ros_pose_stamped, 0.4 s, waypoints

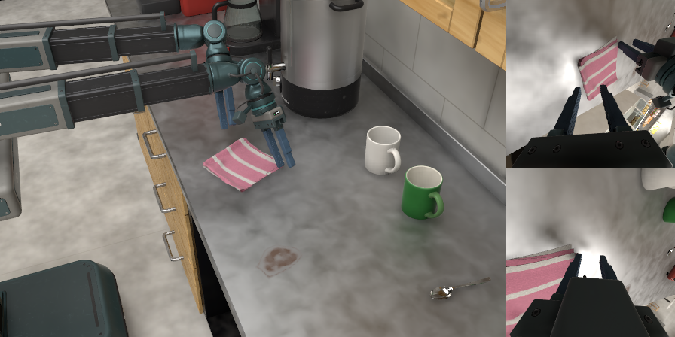R 768 -329 30, 18 -46 -87, 31 -81 50, 35. L 677 -162 67, -12 -69 -71, 27 -71 65, 38. Camera 351 -1346 890, 24 74 -62, 94 -34 -4
right_pose: {position: {x: 0.7682, y: -0.3293, z: 0.0295}, orientation: {x: 0.950, y: 0.178, z: 0.047, w: 0.252}}
right_gripper: {position: 0.0349}
left_pose: {position: {x: 0.6773, y: -0.1624, z: 0.0667}, orientation: {x: 0.919, y: 0.105, z: -0.108, w: 0.363}}
left_gripper: {position: 0.0377}

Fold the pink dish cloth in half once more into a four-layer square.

right_pose: {position: {x: 0.7690, y: -0.3305, z: 0.0253}, orientation: {x: 0.955, y: 0.178, z: 0.045, w: 0.234}}
left_pose: {position: {x: 0.6774, y: -0.1624, z: 0.0670}, orientation: {x: 0.920, y: 0.106, z: -0.108, w: 0.362}}
